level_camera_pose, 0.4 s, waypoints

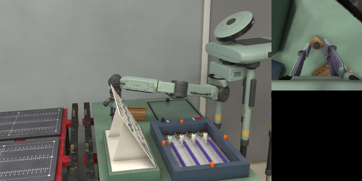R -128 805 1844, 0 100 0, -63 0 78, 38. Base. Camera 1675, -1 32 95, 100 2 0
R468701711500600500437500578038 B500500500

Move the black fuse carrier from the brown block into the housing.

R468703711500600500437500578000
